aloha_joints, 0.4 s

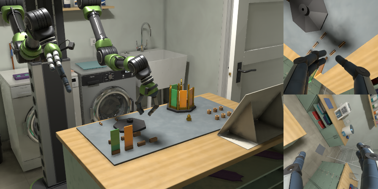R joints 2 51 74 15 -107 23, 845 -225 1294, 80 -4 -59, 53 -42 74, 126, tips 0 -75 146, 12 74 147, -12 74 147. L joints -2 31 69 -19 -73 -138, 692 216 1015, -8 -12 -99, 79 60 -14, 22, tips 0 21 145, 12 -19 147, -12 -19 147. Torso joints 787. Base. Camera 1840 -537 1573, -80 51 -32, 54 84 -2
[-0.037, 0.543, 1.197, -0.330, -1.276, -2.411, 0.18, 0.000, 0.021, 0.145, 0.012, -0.019, 0.147, -0.012, -0.019, 0.147, 0.039, 0.882, 1.286, 0.262, -1.874, 0.402, 1.00, 0.000, -0.075, 0.146, 0.012, 0.074, 0.147, -0.012, 0.074, 0.147, 0.787, 0.000, 0.000, 0.000]

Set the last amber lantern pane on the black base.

[-0.194, 0.646, 0.999, -0.163, -1.061, -2.828, 0.18, 0.000, 0.021, 0.145, 0.012, -0.019, 0.147, -0.012, -0.019, 0.146, 0.039, 0.881, 1.288, 0.262, -1.875, 0.402, 1.00, 0.000, -0.075, 0.146, 0.012, 0.074, 0.147, -0.012, 0.074, 0.147, 0.787, 0.000, 0.000, 0.000]
